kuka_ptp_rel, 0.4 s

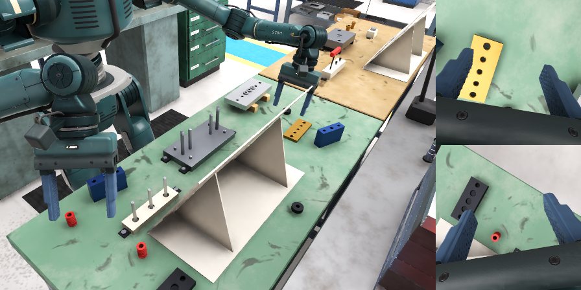R joints 57 57 -48 109 -132 106 82, 498 -370 224, 32 -35 -88, -73 -68 0, 76. L joints 51 38 -37 72 -114 100 -64, 539 302 111, -2 -23 -97, -99 -13 5, 76. Torso joints 481. Base. Camera 858 -526 644, -44 64 -63, 80 60 5

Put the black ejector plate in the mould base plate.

R: PTP_REL {A1 1.07, A2 -13.08, A3 -1.09, A4 -25.03, A5 2.04, A6 -1.88, A7 10.74}
L: PTP_REL {A1 3.01, A2 -1.74, A3 -7.30, A4 -10.45, A5 -9.36, A6 -6.25, A7 -10.99}
SET_torso({t1 -0.9})
